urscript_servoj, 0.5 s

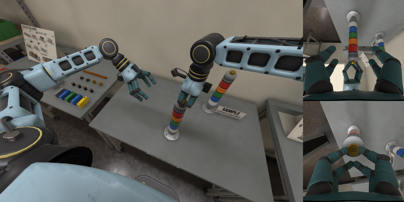R joints 118 9 -112 87 120 -76 82, 448 19 341, -1 0 -100, 98 -22 -1, 21, tips 18 -19 131, 19 19 131, -19 6 126, -19 -6 126. L joints 62 73 -59 108 121 -71 -150, 448 201 336, 3 -70 -72, 100 4 0, 80, tips 19 48 131, 19 -48 131, -19 -48 131, -19 48 131. Torso joints 755. Base. Camera 123 33 709, 57 26 -78, 41 -91 0
servoj([2.0582, 0.1567, -1.9573, 1.5222, 2.0870, -1.3267, 1.4274]) # right
rq_move(207) # right
set_thumb([0.018, -0.019, 0.131]) # right
set_index([0.019, 0.019, 0.131]) # right
set_middle([-0.019, 0.006, 0.126]) # right
set_ring([-0.019, -0.006, 0.126]) # right
servoj([1.0816, 1.2716, -1.0344, 1.8807, 2.1063, -1.2436, -2.6172]) # left
rq_move(73) # left
set_thumb([0.019, 0.048, 0.131]) # left
set_index([0.019, -0.048, 0.131]) # left
set_middle([-0.019, -0.048, 0.131]) # left
set_ring([-0.019, 0.048, 0.131]) # left
set_torso([0.755])
set_base([0.000, 0.000, 0.0000])

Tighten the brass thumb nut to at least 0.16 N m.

servoj([2.1519, 0.1085, -2.0470, 1.5506, 2.1993, -1.2453, 2.1339]) # right
rq_move(240) # right
set_thumb([0.018, -0.006, 0.127]) # right
set_index([0.018, 0.000, 0.123]) # right
set_middle([-0.019, 0.002, 0.124]) # right
set_ring([-0.019, -0.002, 0.124]) # right
rq_move(72) # left
set_base([0.000, 0.000, -0.0001])
